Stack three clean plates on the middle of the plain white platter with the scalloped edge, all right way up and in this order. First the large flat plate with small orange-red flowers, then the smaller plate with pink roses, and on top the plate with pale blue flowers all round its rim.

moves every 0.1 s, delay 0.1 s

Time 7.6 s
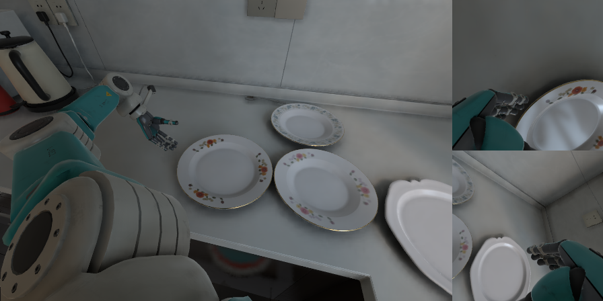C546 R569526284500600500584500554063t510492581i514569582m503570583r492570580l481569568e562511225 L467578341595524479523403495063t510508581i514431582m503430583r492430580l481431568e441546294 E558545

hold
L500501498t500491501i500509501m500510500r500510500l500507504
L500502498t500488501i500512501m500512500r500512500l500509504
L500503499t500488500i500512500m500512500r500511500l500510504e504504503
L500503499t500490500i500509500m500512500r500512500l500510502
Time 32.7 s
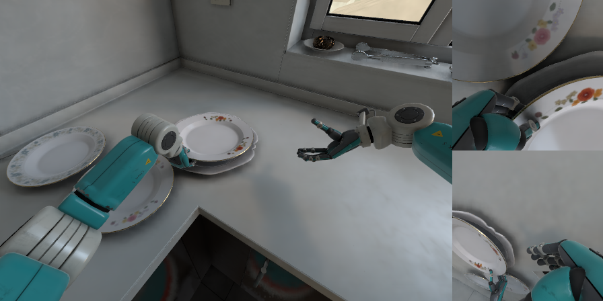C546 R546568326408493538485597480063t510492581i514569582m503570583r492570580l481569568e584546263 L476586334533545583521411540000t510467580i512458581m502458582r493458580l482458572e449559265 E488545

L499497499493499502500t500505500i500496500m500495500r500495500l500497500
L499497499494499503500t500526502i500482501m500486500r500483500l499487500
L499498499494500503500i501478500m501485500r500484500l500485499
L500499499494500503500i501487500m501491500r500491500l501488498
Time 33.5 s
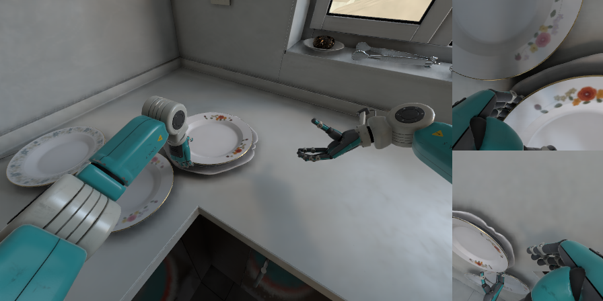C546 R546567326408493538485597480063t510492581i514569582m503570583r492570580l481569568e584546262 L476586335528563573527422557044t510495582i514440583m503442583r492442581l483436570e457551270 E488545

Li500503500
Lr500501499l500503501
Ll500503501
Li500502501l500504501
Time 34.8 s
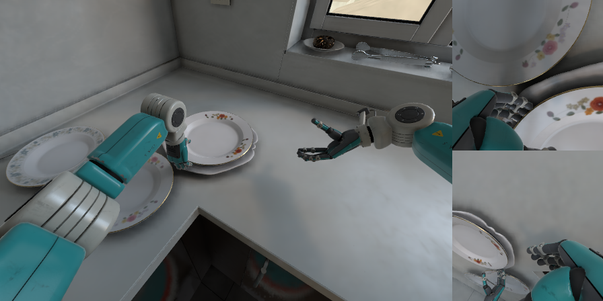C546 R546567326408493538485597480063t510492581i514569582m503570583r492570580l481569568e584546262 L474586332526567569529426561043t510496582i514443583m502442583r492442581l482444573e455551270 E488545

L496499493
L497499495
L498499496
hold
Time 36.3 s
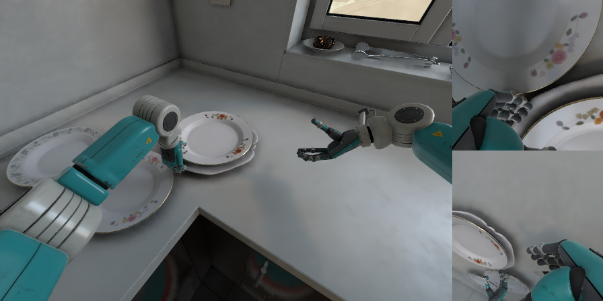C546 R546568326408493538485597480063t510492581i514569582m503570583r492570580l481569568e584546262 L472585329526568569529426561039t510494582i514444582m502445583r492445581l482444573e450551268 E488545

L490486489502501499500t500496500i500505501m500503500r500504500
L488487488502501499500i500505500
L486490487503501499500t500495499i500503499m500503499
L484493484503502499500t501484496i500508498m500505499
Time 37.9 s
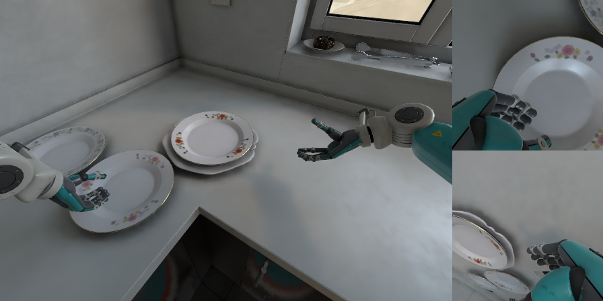C546 R546568326408493538485597480063t510492581i514569582m503570583r492570580l481569568e584547263 L438576299539553576530415544020t510484582i514454583m502454583r492454581l482452572e414551232 E488545

L469505477503502498500
L473505480502503499500
L476504483502503500500
L482505487503502499500
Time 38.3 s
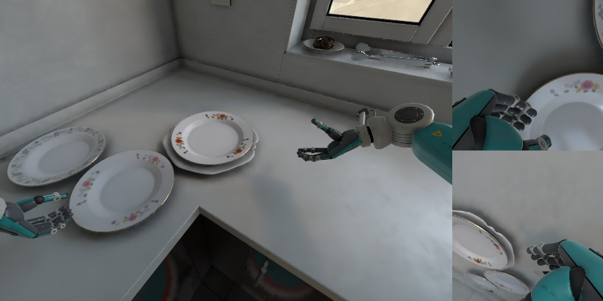C546 R546568327408493538485597480063t510492581i514569582m503570583r492570580l481569568e584547263 L425578290543549576530413539020t510484582i514454583m502454583r492454581l482452572e411542218 E488545

L489506491502502499500
L494508495502501500500
L498512498
L501516500501500499500
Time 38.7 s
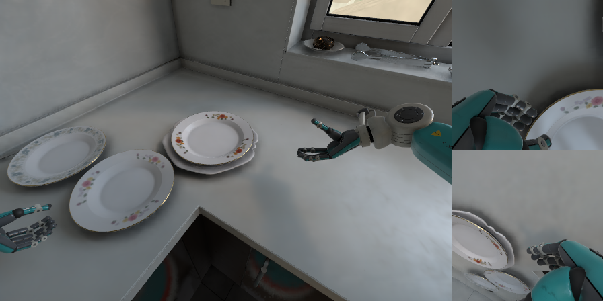C546 R546568327408493538485597480063t510492581i514569582m503570583r492570580l481569568e584547263 L419581286546546576530411535020t510484582i514454583m502454583r492454581l482452572e410537214 E488545

L502518501
L502516502
L503512502
L502507500
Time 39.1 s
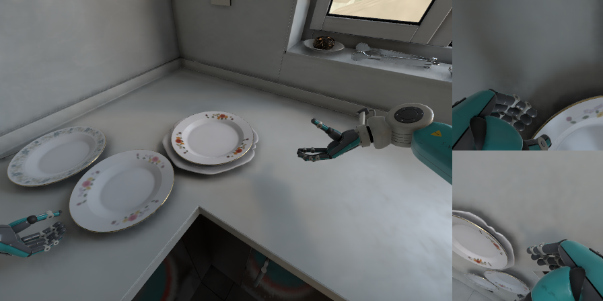C546 R546568327408493538485597480063t510492581i514569582m503570583r492570580l481569568e584547263 L419588287546544577529411534020t510484582i514454583m502454583r492454581l482452572e411541216 E488545

L501502499
hold
hold
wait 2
L501499500
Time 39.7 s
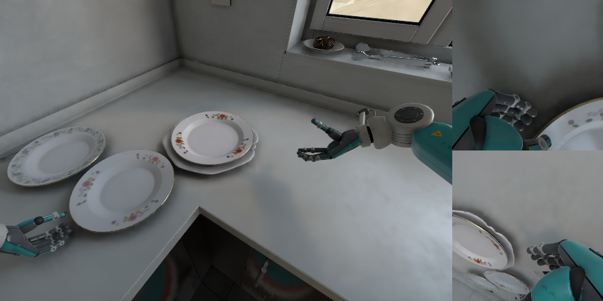C546 R546568327408493538485597480063t510492581i514569582m503570583r492570580l481569568e584547263 L420590288546545577529411534020t510484582i514454583m502454583r492454581l482452572e411543216 E488545

hold
hold
hold
L501501499501500500500
L501503500
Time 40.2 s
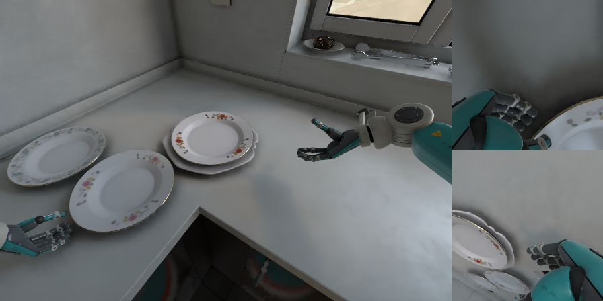C546 R546568327408493538485597480063t510492581i514569582m503570583r492570580l481569568e584547263 L420590288546544577529411534020t510484582i514454583m502454583r492454581l482452572e411543216 E488545

L502503501
L503503503501500500500
L504502504
L504501504
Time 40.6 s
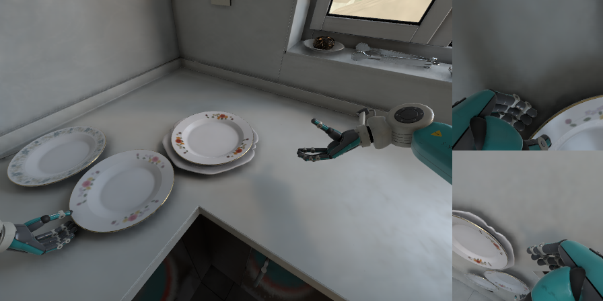C546 R546568327408493538485597480063t510492581i514569582m503570583r492570580l481569568e584547263 L421591289546543577529410533020t510484582i514454583m502454583r492454581l482452572e411544217 E488545

L504501505
L504501506
L505501506
L506501507
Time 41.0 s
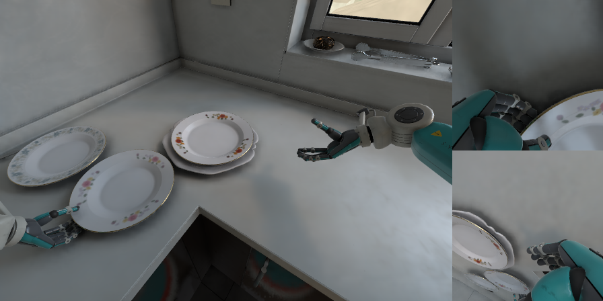C546 R546568327408493538485597480063t510492581i514569582m503570583r492570580l481569568e584547263 L423592292546544577529410533020t510484582i514454583m502455583r492454581l482452572e412547219 E488545

L506500507
L505500507m500498500
L504500506
L504499504
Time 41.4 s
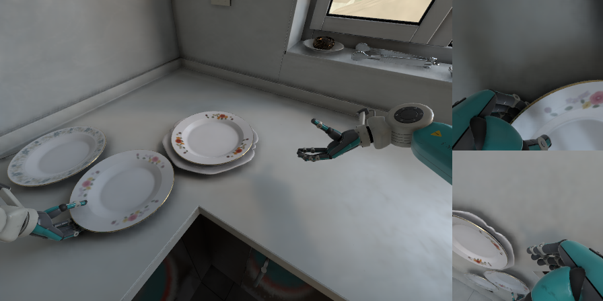C546 R546568327408493538485597480063t510492581i514569582m503570583r492570580l481569568e584547263 L425592296546544577529410533020t510484582i514454583m502455582r492454581l482452572e413550222 E488545

hold
L501500500m501498501
hold
hold
L500499499502500498500t500495500i500505500m500505500r500506500l500505500
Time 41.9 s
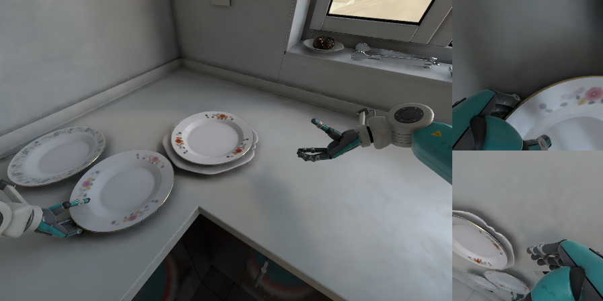C546 R546568327408493538485597480063t510492581i514569582m503570583r492570580l481569568e584547263 L426592297546544577529410533020t510484582i514454583m503454583r492454581l482452572e413551224 E488545

L499499499503500497500
L499499498504500496500t500495500i500505500m499506500r500506500l500505500
L500498497506501495500t500496500i500499500m500501500r500501499l500505500
L500497497506501494500t500496500l500505500
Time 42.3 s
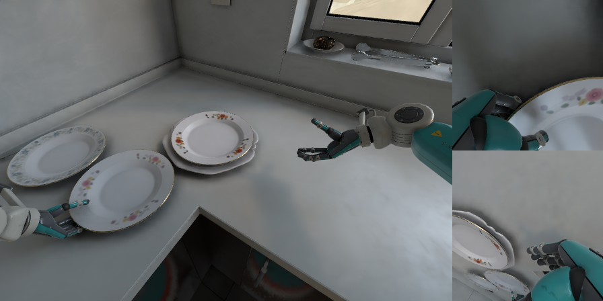C546 R546568327408493538485597480063t510492581i514569582m503570583r492570580l481569568e585547263 L426592296548538579525408529011t510479582i514458583m503458583r491459581l482458572e413551222 E488545

L500497497506500494500t500496500i500498500m500499499l500506500
L499498497506500494500t500495500l500500499
L499498497506500494500t500495500
L499498498505500495500t500495500l501499499
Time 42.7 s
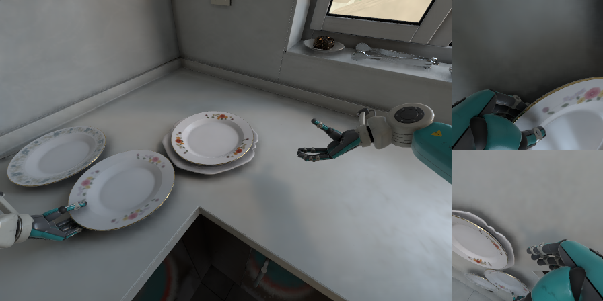C546 R546568327408493538485597480063t510492581i514569582m503570583r492570580l481569568e585547263 L425591296551526582517403520008t510474582i514456583m503457583r491458580l481460572e412550220 E488545

L499497498503500497500t501490496i500507498m500504499r500501500
Lt503477486i499515494m500509497r501503499
L500499498501500499500t506470474i499521490m501513495r501506498l500502500
Lt507469471i499522489m501513494r501507498
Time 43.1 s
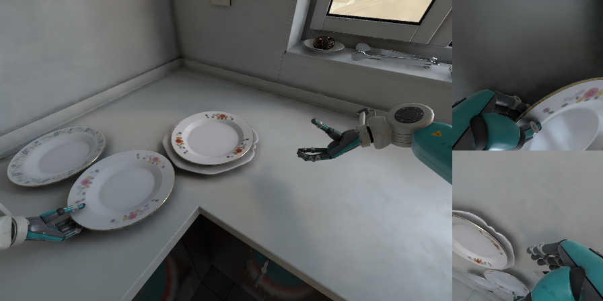C546 R546568327408493538485597480063t510492581i514569582m503570583r492570580l481569568e585547263 L425590296552521583513402516000t510468580i513459582m502458583r492458580l482459572e412549218 E488545

Lt506471473l500503500
hold
L500499499l501503499
L500499499500500500500t505470472l501503499
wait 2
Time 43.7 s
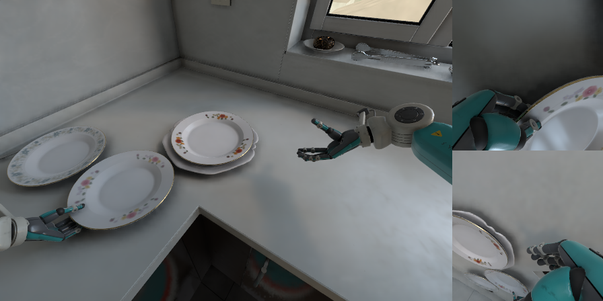C546 R546568327408493538485597480063t510492581i514569582m503570583r492570580l481569568e585547263 L425590296552520583513402516000t511468580i514460582m504459582r492459580l482461572e412549218 E488545

L500498498501500499500
L499498497502500498500
L499498496504500497500
L499498496505500497500
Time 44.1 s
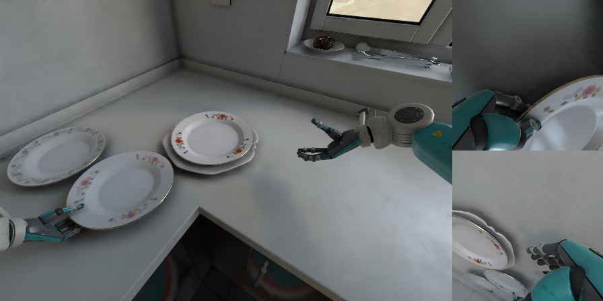C546 R546568327408493538485597480063t510492581i514569582m503570583r492570580l481569568e584547263 L425590295553518583511402514000t511468580i514460582m504459582r492459580l482461572e412549218 E488545

L499496496505500496500
L498496496505500496500
L499495497506500496500
L499495498507501496500
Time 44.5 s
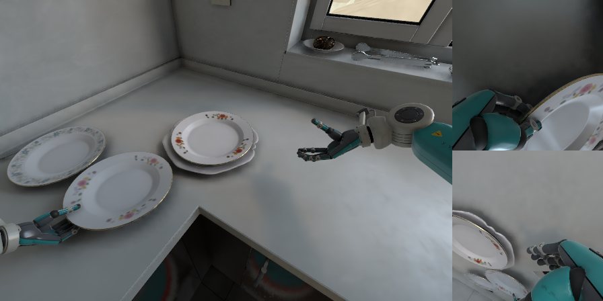C546 R546568327408493538485597480063t510492581i514569582m503570583r492570580l481569568e585547263 L424588294554509584507400506000t511468581i514460582m504459582r492459580l482462572e412548216 E488545

L499495498507500495500
L500495498507500495500
L500494498507500496500
L500493498507500496500
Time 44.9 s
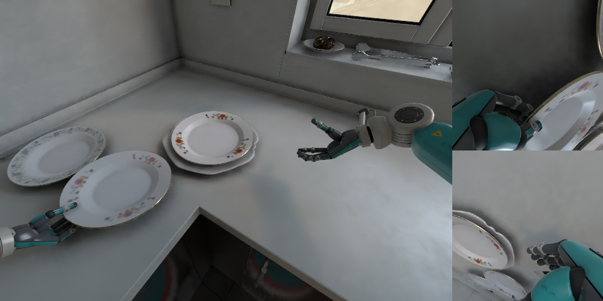C546 R546568327408493538485597480063t510492581i514569582m503570583r492570580l481569568e585547263 L424586294554498584501400497000t511469581i514459582m504458582r492459580l483463571e412548214 E488545

L500494498506500496500
L500493499505500496500
L500494499505500496500
L500495499505500497500
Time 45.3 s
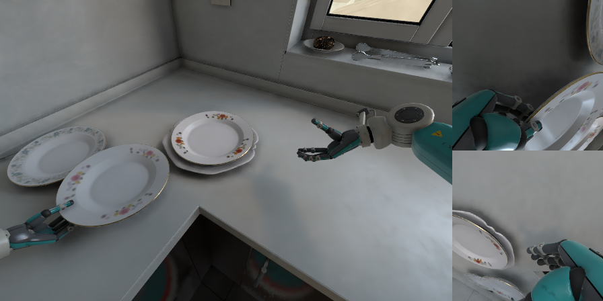C546 R546568327408493538485597480063t510492581i514569582m503570583r492570580l481569568e585547263 L424584294554489584496401490000t511469581i514459582m504458582r492459580l483463571e413549213 E488545

L501497498
Lt505469473m499514494
L501498498501500498500
hold
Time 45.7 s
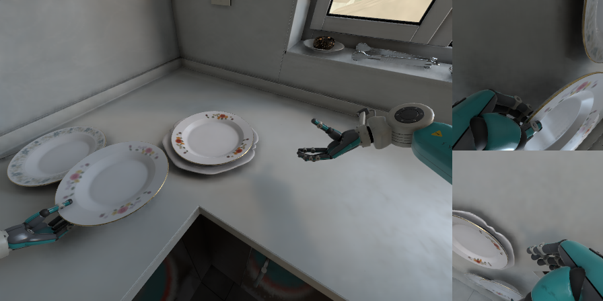C546 R546568327408493538485597480063t510492581i514569582m503570583r492570580l481569568e585547263 L424583294554486583495401487000t511469581i514459582m501458582r492460580l483463571e413550213 E488545

hold
hold
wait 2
L501499498
hold
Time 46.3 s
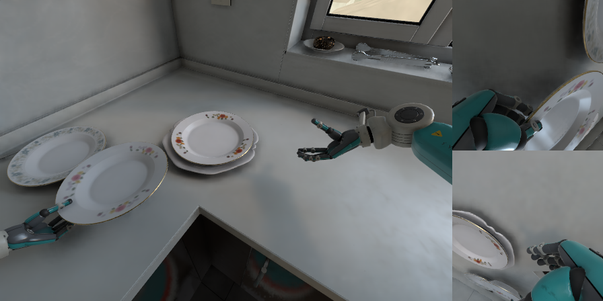C546 R546568327408493538485597480063t510492581i514569582m503570583r492570580l481569568e585547263 L424583294554486583494401487000t511469581i514459582m499459582r492461580l483463571e413550213 E488545

hold
Lt504470473m504514492
hold
L503497500502500500500
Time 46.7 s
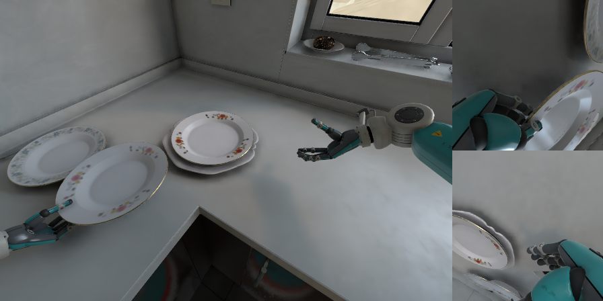C546 R546568327408493538485597480063t510492581i514569582m503570583r492570580l481569568e585547263 L424583294554486583494401487000t511469581i514459582m500459582r492461580l483463571e413550213 E488545

L506495502
L507492504502500501500
L508489506502500502500
L510487508502499503500
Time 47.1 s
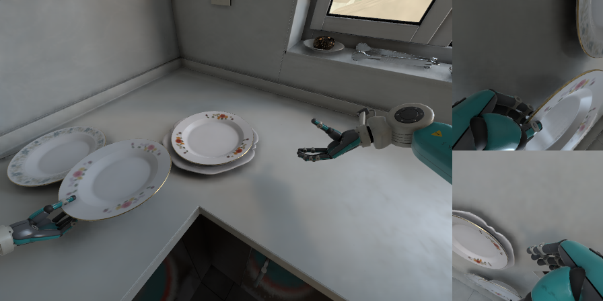C546 R546568327408493538485597480063t510492581i514569582m503570583r492570580l481569568e585547263 L426581296554486583496401486000t511469581i514459582m501459582r492461580l483463571e413550213 E488545

L512487508502499503500
L514488509502500503500
L516490510502500504500t503469474r500503499
L518492512502499503500
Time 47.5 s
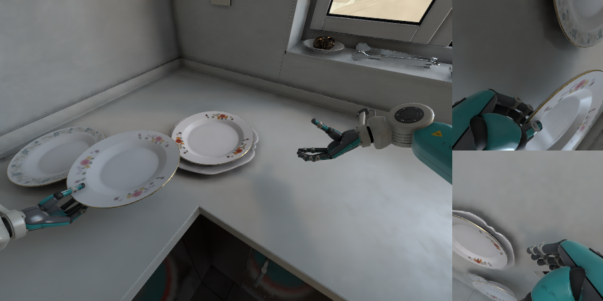C546 R546568327408493538485597480063t510492581i514569582m503570583r492570580l481569568e585547263 L431577300554488583502401485000t511469581i514459582m501459582r492461580l483463571e412548216 E488545

L519494513501499502500
L520496515
L521498516501499500500
L522498516501498499500
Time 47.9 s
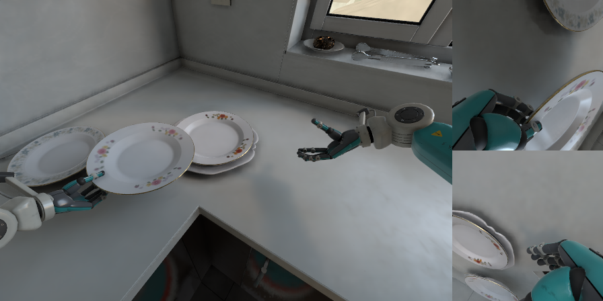C546 R546568326408493538485597480063t510492581i514569582m503570583r492570580l481569568e585547263 L439575307554490584506401484000t511469581i514459582m501459582r492460580l483463571e413550221 E488545

L523498515500498499500
L524498516500498500500
L524497517501498500500
L524497517501498499500
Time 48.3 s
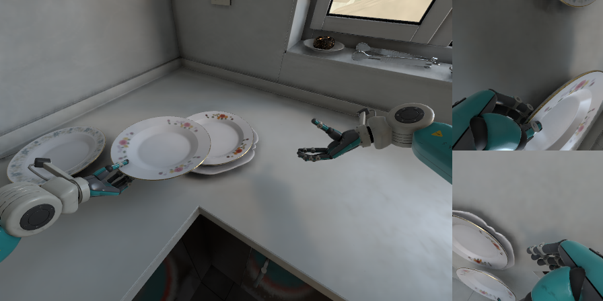C546 R546568326408493538485597480063t510492581i514569582m503570583r492570580l481569568e585546263 L449575314552491585508401485000t511469581i514459582m501459582r492460580l483463571e416557230 E488545

L525497516501498499500t503470474m503515492
L524498515500498500500
L522498514500498500500
L520499514
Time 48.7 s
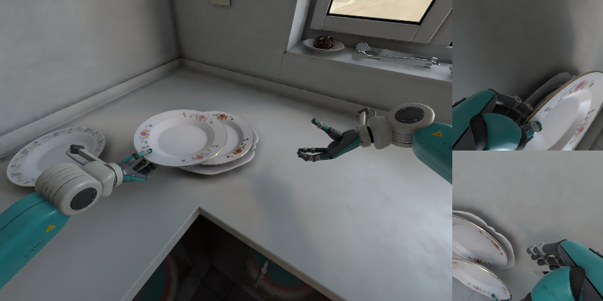C546 R546568326408493538485597480063t510492581i514569582m503570583r492570580l481569568e584546263 L459574322549492587509401486000t511469581i514459582m500459582r492461580l483463571e423563239 E488545

L519499515501499499500
L518500514500498500500
L517500514
L516501513499499501500
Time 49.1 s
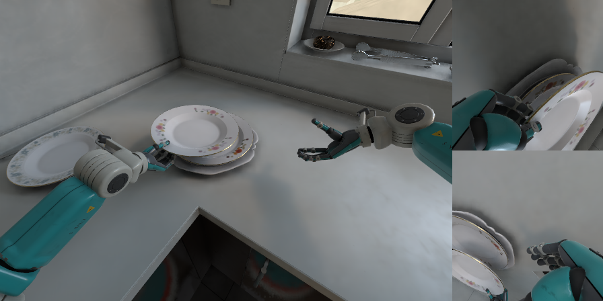C546 R546568326408493538485597480063t510492581i514569582m503570583r492570580l481569568e584546262 L467575329547494588510401488000t510469581i514459582m500459582r492461580l483463571e431566247 E488545

L514502511499499501500
L512502510499499501500
L511502508499500501500
L510502506499500500500t502470475i499522488r500503499
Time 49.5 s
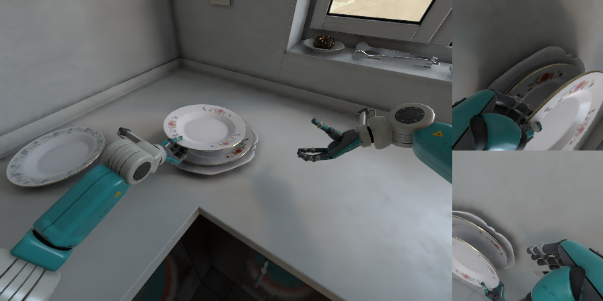C546 R546568326408493538485597480063t510492581i514569582m503570583r492570580l481569568e584546262 L473576335546497589512401491000t510469581i514459582m500459582r492461580l483463571e437566254 E488545

L508501505
L506500503500499500500
hold
L500499499
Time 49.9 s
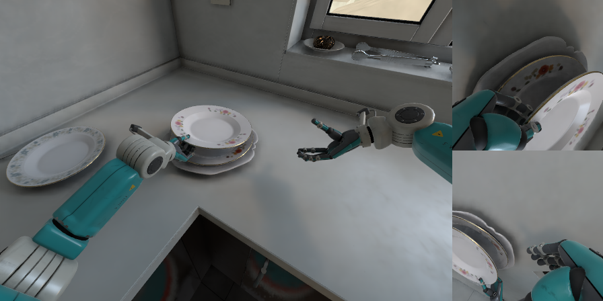C546 R546568326408493538485597480063t510492581i514569582m503570583r492570580l481569568e584546262 L476577337546500589514401493000t510469581i513459582m500459582r491461580l483463571e441565257 E488545

hold
hold
L499500498500501499500
L499502498499501498500
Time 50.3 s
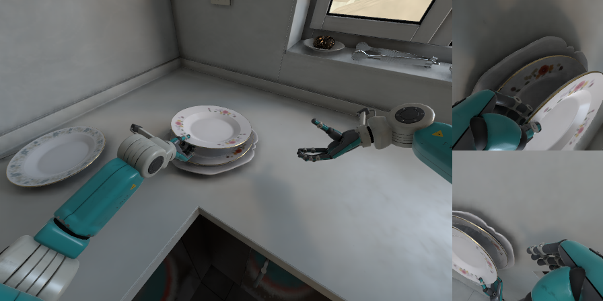C546 R546568326408493538485597480063t510492581i514569582m503570583r492570580l481569568e584546262 L476578337546500589514401493000t510469580i513459582m500459582r491461580l483463571e442565257 E488545

L499504499498500498500
L499505499497500498500
L499503498496500499500
L499501498495500500500
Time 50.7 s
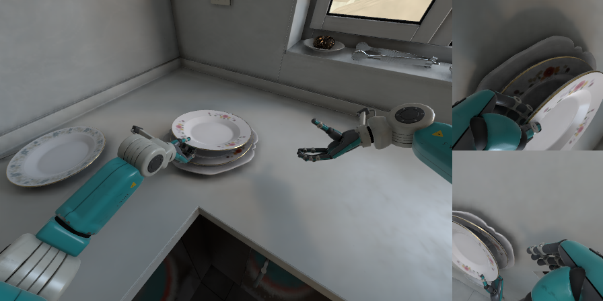C546 R546568326408493538485597480063t510492581i514569582m503570583r492570580l481569568e584546262 L476580337546504589512401498000t510469580i513459582m500459582r491461580l483463571e442565258 E488545

L498500499495500501500
L498500498494499501500
L499500498493499502500
L499500498493499502500
